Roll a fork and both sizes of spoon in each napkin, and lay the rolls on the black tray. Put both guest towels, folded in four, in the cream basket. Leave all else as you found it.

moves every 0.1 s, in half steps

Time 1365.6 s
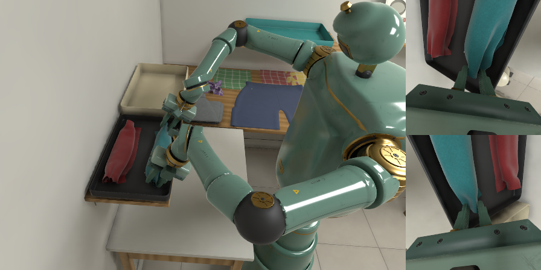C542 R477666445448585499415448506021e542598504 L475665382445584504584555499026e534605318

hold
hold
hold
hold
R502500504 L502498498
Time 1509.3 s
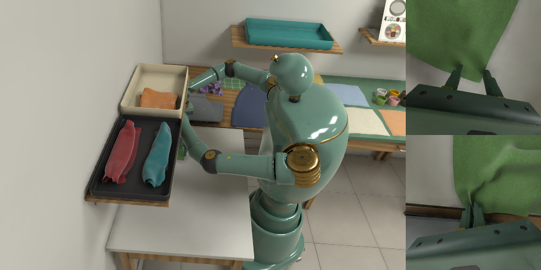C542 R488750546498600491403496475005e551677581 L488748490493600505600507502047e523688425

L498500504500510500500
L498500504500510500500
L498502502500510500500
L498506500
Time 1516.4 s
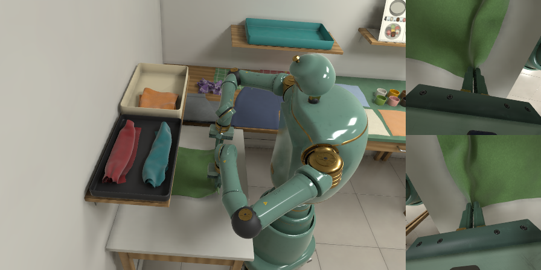C542 R535738491491599490401491508005e555681566 L533737435489599509599511499004e545682360

hold
hold
hold
hold
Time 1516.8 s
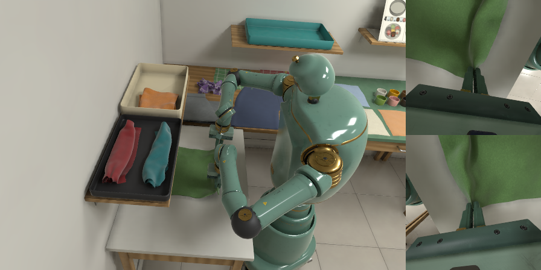C542 R535739491491599490401492508005e555681566 L532738435490599509599510499004e545682360

R500498500 L500498500
R500490500e502488500 L500490500e502486500
R502478500e504472500 L502478500e504470500
R502468500e506458498 L502468500e506458502
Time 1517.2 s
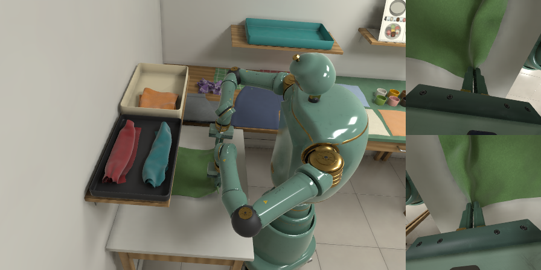C542 R535736491491599490401492508005e556678566 L532735435490599509599510499004e546678360

R502460500e508452498 L502462500e508450502
R500452500e510446497 L502452500e510444501
R502444500500500502500e510442497 L502444500500500502500e510438501
R502446500e510444497 L502446500e510442501
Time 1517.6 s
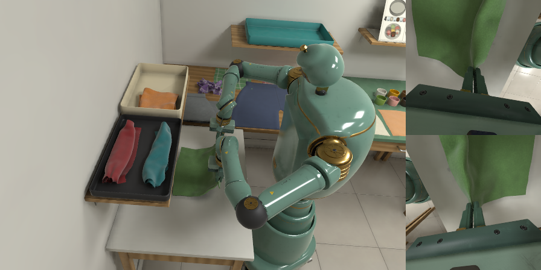C542 R535726491490599490401491508005e557667565 L532725435489599509599511499004e547667360

R502454500e510448497 L500454500e510448501
R502460500e510452497 L500458500e510452501
R500458500e510452497 L500456500e510452501
R502454500e508450498 L502456500e510452501
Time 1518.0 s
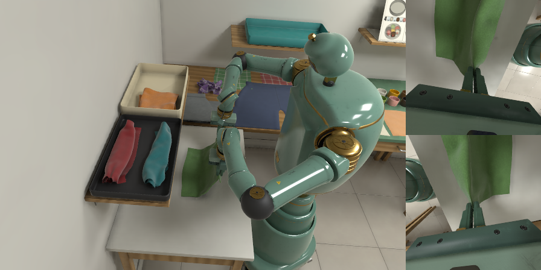C542 R535718491490599490401491508005e560656564 L532717435489599509599511499004e549656361

R502454500e508450498 L502456500e508452502
R500458500e508454498 L500458500e508454502
R500458500e508456496 L500456500e508454502
R500460500e508454496 L500458500e508456502
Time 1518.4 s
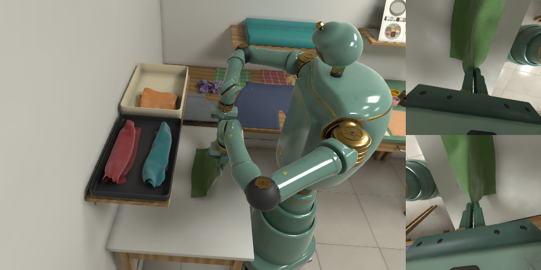C542 R535708491490599490401491508005e561646564 L532707435489599509599511499004e551646361

R500458500e508452498 L502458500e508454502
R502458500e508452498 L502458500e508454502
R502454500e506450498 L500454500e506452502
R500456500e506454498 L500456500e506454502
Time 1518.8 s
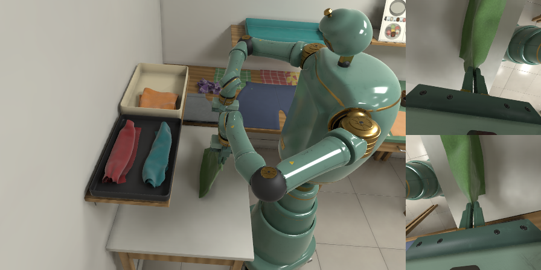C542 R535699491490599490401491508005e563635563 L532697435489599509599511499004e553636362

R500456500e506454498 L500458500e506454502
R500458500500500498500e506454498 L502458500e506456502
R502458500e504454498 L502458500e506456502
R502460500e504456498 L500460500500500498500e504456502
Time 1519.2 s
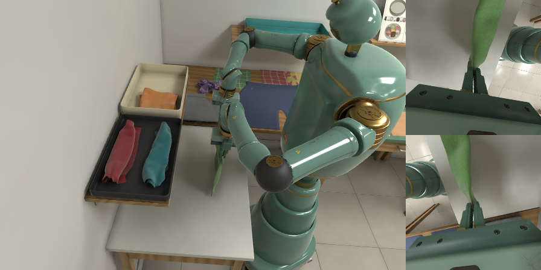C542 R535690491491599490401492507005e564626562 L532689435489599509599511499004e554626362

R500462500e504456498 L500462500e504458502
R500466500e504458498 L500466500e506462502
R502474500e504466498 L500476498e504468502
Re502480498 L502488500
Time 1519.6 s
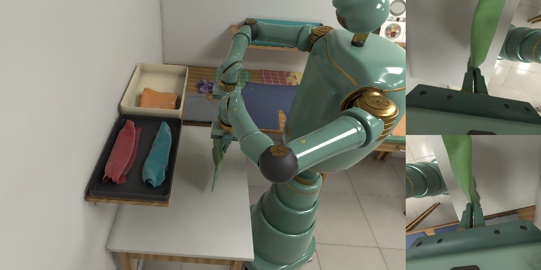C542 R535683491491599490401492508005e564617562 L532682435490599509599510498004e555618363

L502496500
hold
hold
R500496500
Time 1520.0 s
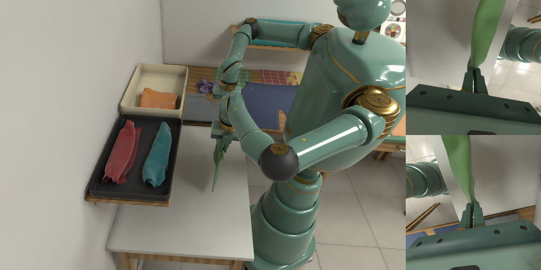C542 R535683491491599490401492508005e565616562 L532682435490599509599510498004e555617363

hold
hold
hold
hold
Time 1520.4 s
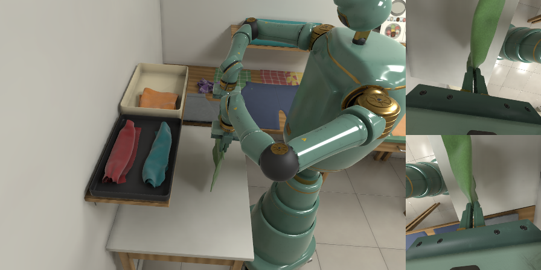C542 R535683491491599490401492508005e565616562 L532682435490599509599510499004e555617363

hold
hold
hold
hold
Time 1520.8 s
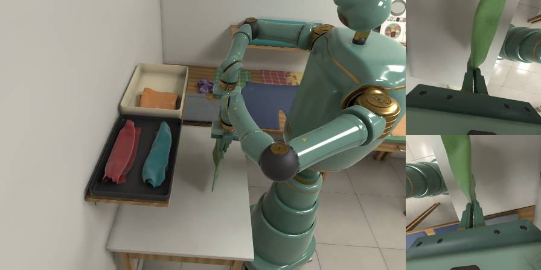C542 R535683491491599490401492508005e565616562 L532681435490599509599510499004e555617363

hold
hold
hold
hold
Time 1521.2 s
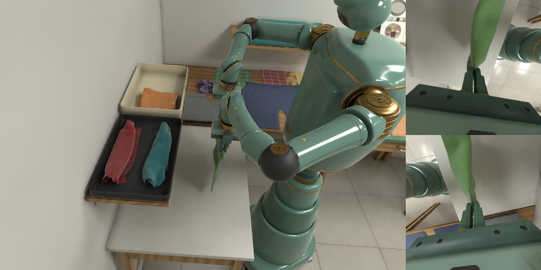C542 R535683491491599490401492508005e565616562 L532681435490599509599510499004e555617363

hold
hold
hold
hold
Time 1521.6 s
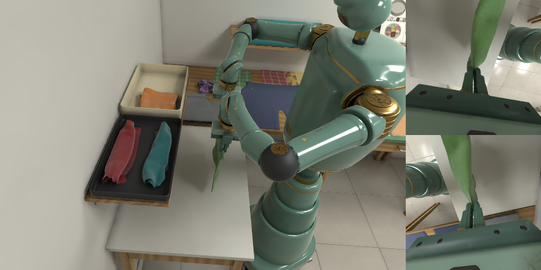C542 R535683491491599490401492508005e565616562 L532681435490599509599510499004e555617363

hold
hold
hold
hold
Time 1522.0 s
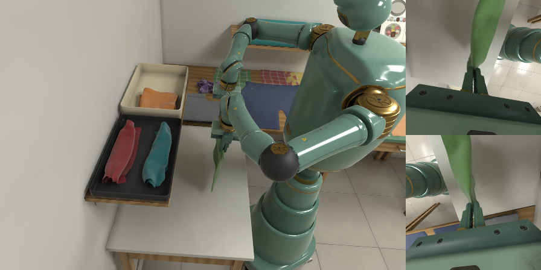C542 R535683491491599490401492508005e565616562 L532681435490599509599510499004e555617363

hold
hold
hold
hold
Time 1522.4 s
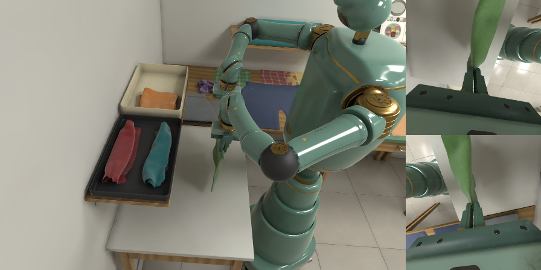C542 R535683491491599490401492508005e565616562 L532681435490599509599510499004e555617363

hold
hold
hold
hold
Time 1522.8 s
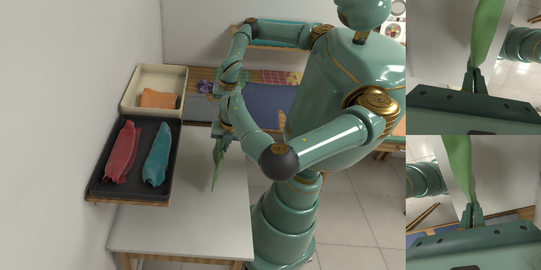C542 R535683491491599490401492508005e565616562 L532681435490599509599510499004e555617363

hold
hold
R514500499500500498500 L512502497500500498500
R528502500500500496500 L526504497500500496500
R548506499500500492500 L546506495498500492500
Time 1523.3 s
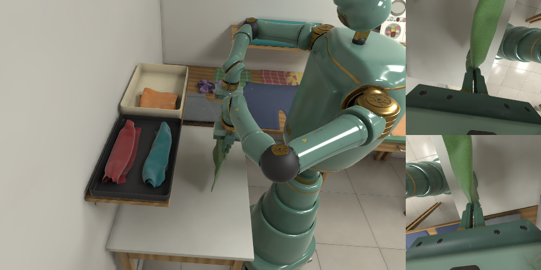C542 R538683491493599490400494507005e565616562 L536682434492599509600508498004e555617362

R562508497501500488500 L564508496497500490500
R570510496501500486500 L572508498497500488500
R570508496501500486500 L574510500497500486500
R570508498501500486500 L572508500497500486500
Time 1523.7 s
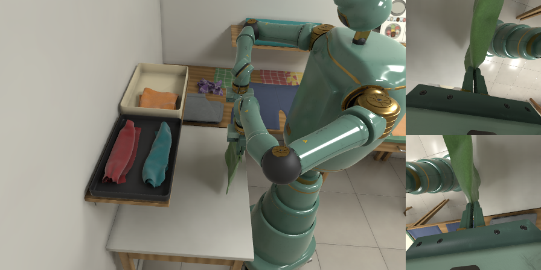C542 R553685490502600491400503507004e566618564 L550684434500600507600500498004e556618361

R572506498501500486500 L570508498497500486500
R572506496501500486500 L572508496497500486500
R570506494501500486500 L574508496497500486500
R570508494501500486500 L572506496497502486500
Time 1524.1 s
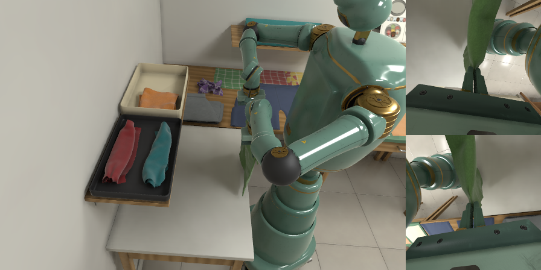C542 R568687490512599492401512507004e567621564 L565686434509599505600491498004e556619361

R564508496499498488500 L566506494497502488500
R550514497499498490500 L550514495499500490500
R534522498 L532522496500500492500
R518530499500500496500 L518528497
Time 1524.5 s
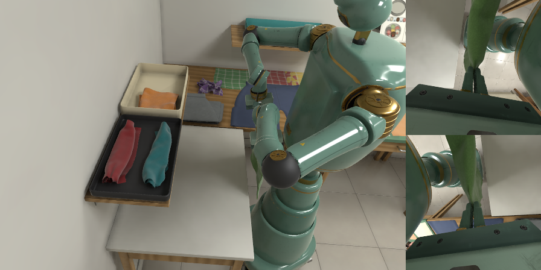C542 R577690489517598492402518507004e568625564 L574689433515599504599485498004e557622361

R510534499 L510530497500500498500
R506536500500500498500 L506534500
R504534500 L504534500
R498528500 L498530498
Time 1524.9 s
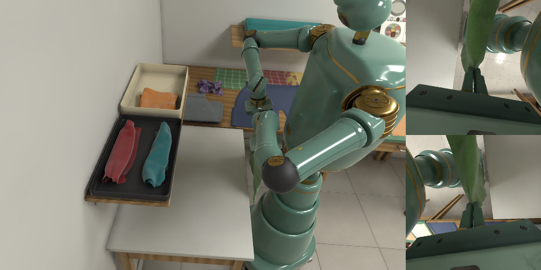C542 R578698489519598492402519507004e569629563 L576697433516599504599484498004e558627362

R486522501500500502500 L488524499500500502500
R470514504498500506500 L468514502502500506500
R454508507498502508500 L452506503502500508500
R446502505499502510500 L444502503503498510500
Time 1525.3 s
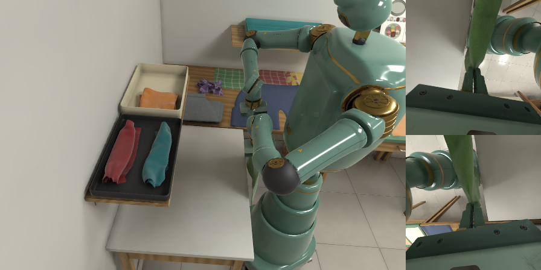C542 R572701490515598491402516507004e569630563 L570700433513599505599487498004e558629362

R444498503499500510500 L442500501503498510500
R442496501499500510500 L442498501503500510500
R442498501501500510500 L444496503501500510500
R442500503501500512500 L444496505501500512500
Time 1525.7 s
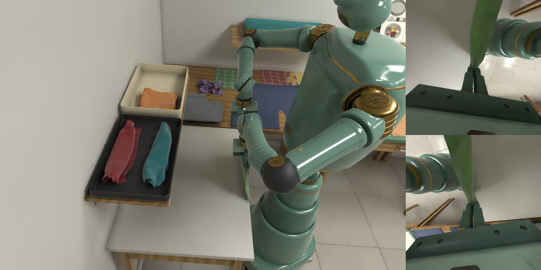C542 R559701490508599491401508507004e568628563 L556700433506600506600495498004e558627362

R442502505499502512500 L444496505503498512500
R444500505499502512500 L448498501503498512500
R448500505499500512500 L450500499503500510500
R450502503499500510500 L448504499503500510500
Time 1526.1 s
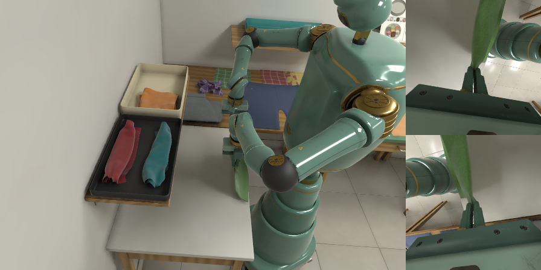C542 R547701491500599490400500507004e567627562 L545699433498600508600502499004e558627362

R452508501498500508500 L452510501503500510500
R458518500500500506500 L458520502
R466530500500500506500 L462532502500500504500
R472538502 L468538504500500504500
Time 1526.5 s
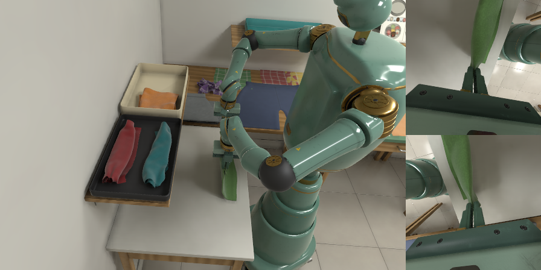C542 R539705491496599490400497507004e566628559 L537704434495600509600505499004e557630364

R472540504500502504500 L472538504
R472540502 L472536502500500504500
R472538500500500504500 L470536502
R472536500 L470538502500498504500
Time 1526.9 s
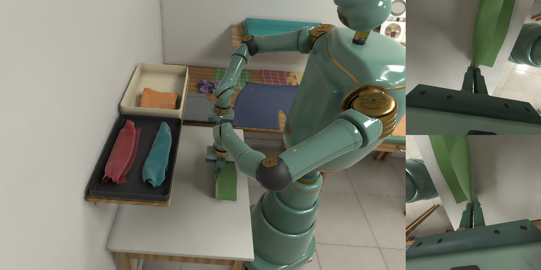C542 R532715492495599490400495508004e565633556 L529713434493599509600507499004e557634368

R470536502500500504500 L472536502
R472538502 L470536502500500504500
R472538502500500504500 L470538504500500504500
R468536504 L470538502500500504500
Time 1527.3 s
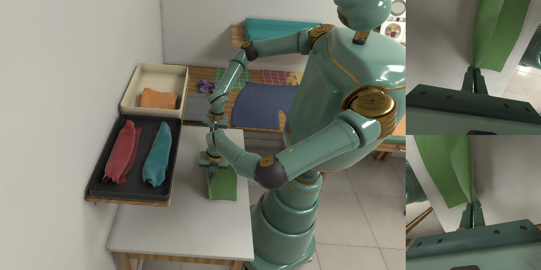C542 R526723492493599490401494508004e565637551 L523722435492599509600508499004e557639373

R468534502500500504500 L470536500500500504500
R474526501 L476526501
R484518501 L484518503
R494508502 L492508502
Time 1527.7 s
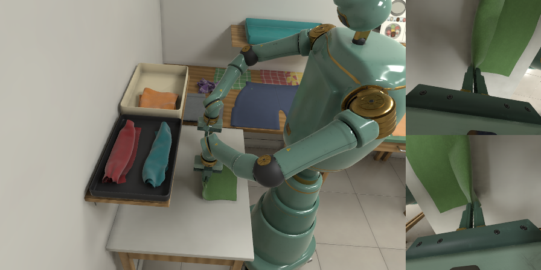C542 R521728492492599490401493508004e564641546 L518727435491599509600510499004e558643378

R500502500 L498502500500500502500
hold
hold
hold
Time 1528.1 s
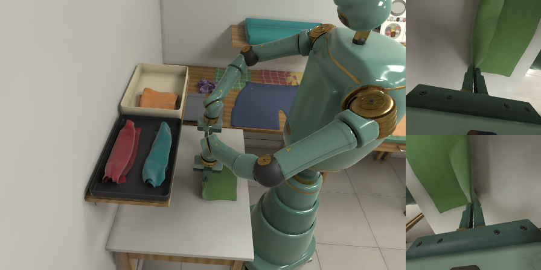C542 R521729492492599490401492508004e565641546 L518727435490599509599510499004e558643378

R506504502498500494500 L508506500500500494500
R512510501497500488500 L518512499501500488500
R520518501497498478500 L530520500501502478500
R528522500496496470500 L536526500500502470500
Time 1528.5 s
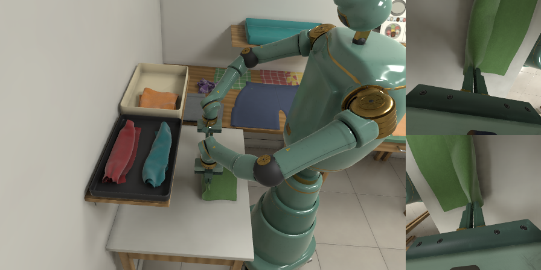C542 R524732493504599488400505507004e564642544 L522730435502600509600498498004e558644379

R532522498494496470500 L536528500502502470500
R532520498495498474500 L536526498503502474500
R532520498495498478500 L536524496503502478500
R530518500495498480500 L534522496503502480500
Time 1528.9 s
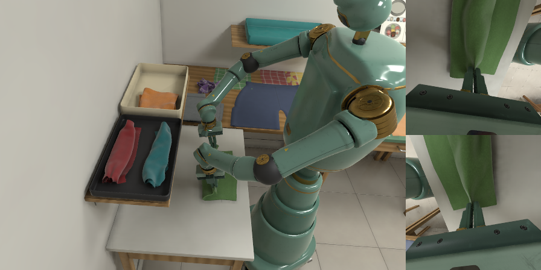C542 R530736492522596485403523505004e565646539 L529736434521597511598480497004e559649384

R528516500497498482500 L532520498501502482500
R528518500497498482500 L532520500501502482500
R526518499497498482500 L530518500501502482500
R524514499497498484500 L528516498501502484500
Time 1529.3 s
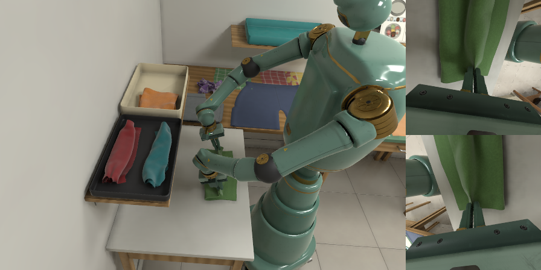C542 R535740492533593483406534503004e565649534 L535740434532594512595468495004e561652389

R522514499497498486500 L528516496501502486500
R522514499497498486500 L526514497501502486500
R516510497497498490500 L520510499501502488500
R512508499500498494500 L514506499
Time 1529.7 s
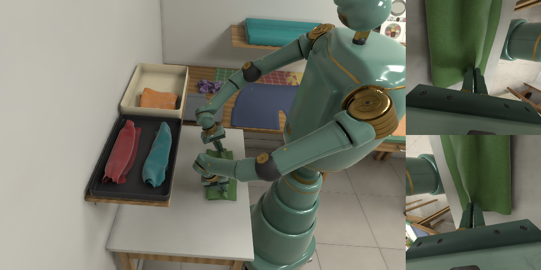C542 R539743492542589482410543501004e566652529 L540743434542590512591459493004e563655393

R506504500500500496500 L508502500500502498500
hold
L500498500500500498500
hold
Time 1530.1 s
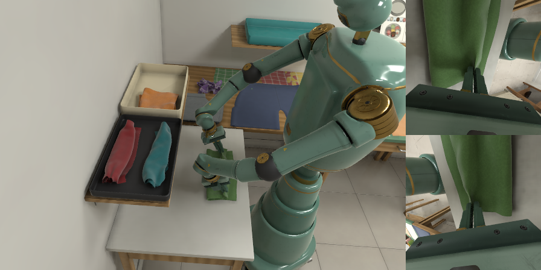C542 R540743492543588482410544501004e566652528 L541743434543590512590458493004e563656393

hold
R502500500
R502500500500500500536 L502500500500500500536
hold
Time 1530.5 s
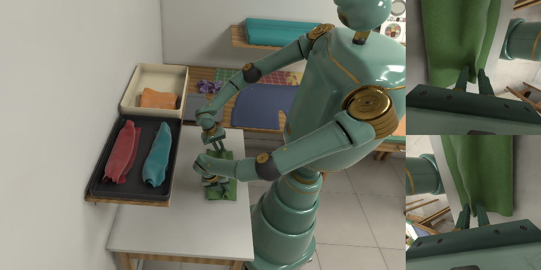C542 R540743492543588482410544501031e566652528 L541744434543590512591458493037e563656393

R502498500 L504498500
R504498500 L506498500
R506498500 L508498500
R506500502 L508498500
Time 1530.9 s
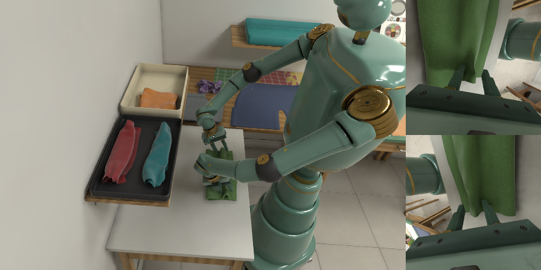C542 R541743492543588482410544501040e566652529 L542743434543590512590458493040e563656392

R506498502 L506498500
R504492504502500504500 L504492500498500504500
R502482508503500510500 L500482496497500510500
R503474510503502514500 L498474492497498516500
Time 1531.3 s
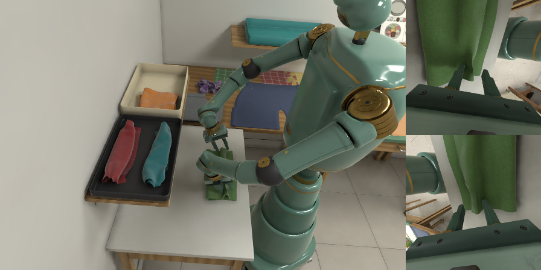C542 R541741493539591483408540501040e566651534 L542741433538592511593463494040e563654388

R501470510505502518500 L497470488499498518500
R498472508505502518500 L497472488499498516500
R500478508503502514500 L495478490499498514500
R500486506502502508500 L498486496498498508500
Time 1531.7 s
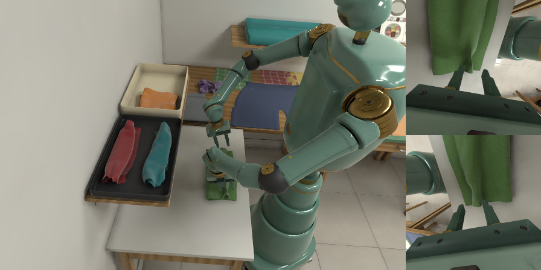C542 R541736495529595485405529504040e567646545 L542736431527596510596473496040e562650377

hold
R500498500 L500498500500500500500
hold
R500498498498500500524
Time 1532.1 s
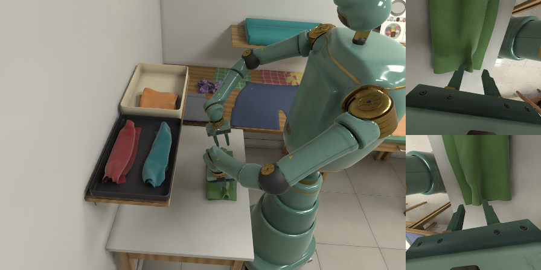C542 R541735495527595486404528504040e567645546 L541735431526596510597474496040e562650376

R500498496500504500500 L502498498
R498500494502508502500 L502496494500500502500
R497498488506516502500 L501494488498500506500
R497496480508526504500 L499490480496500508500
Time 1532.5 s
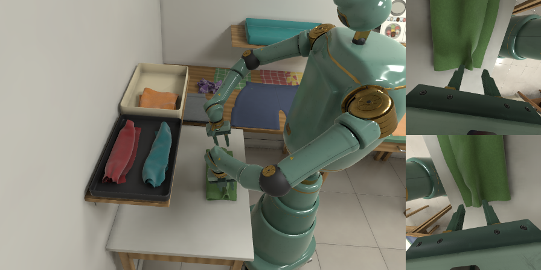C542 R541735494526595485405528511040e567646546 L541735430524597509597476496040e563649374

R495494478510532505500 L501488478496500508500e498482472
R493494480512532503500 L501488476497500510500
R493494482512532503500 L501490476497498510500
R493494480510532505500 L499488474497498510500
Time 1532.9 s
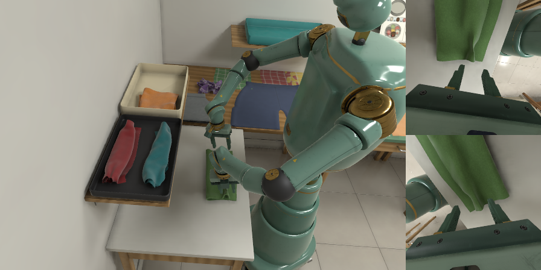C542 R539734489519597489410522538064e566646544 L541732424516598507599484498040e563646368

R495494478510532505500 L499488474498500508500
R495494478510532503500 L499488476498500508500
R495496478510534503500 L497488478496500508500
R495502478508534506500 L497490478496500508500
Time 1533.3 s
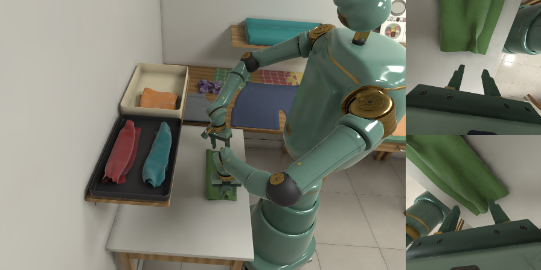C542 R537733485514599492420517558064e566646542 L541730420511599505599489498040e564643363

R497506476508532506500 L499492482498500508500
R497508474506532506500 L499494482498500506500
R497508474504534506500 L499494482498500504500
R497508474504534506500 L499494482498500504500
